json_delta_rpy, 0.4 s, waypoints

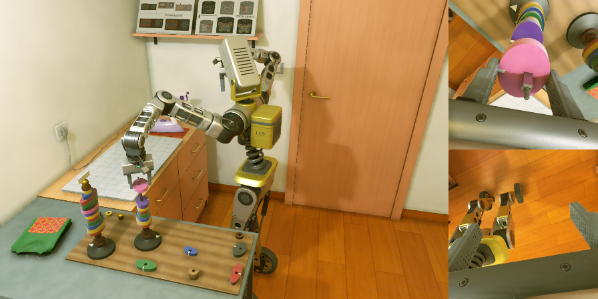R 272 -298 1256, 0 0 -100, 0 -100 0, 110. L 240 609 1144, 12 -13 -98, 73 68 0, 59. Base. Camera -535 1504 1894, 37 -80 -47, -91 -41 -2

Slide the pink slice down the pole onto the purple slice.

{"right": {"position": {"x": 0.1, "y": 0.3, "z": 0.1}}, "left": {"position": {"x": -0.8, "y": 1.6, "z": -24.6}, "rotation": {"roll": -15.0, "pitch": -13.8, "yaw": 2.0}, "grip": 0.51}, "base": {"forward": 0.3, "left": 0.0, "turn_left": 0.0}}
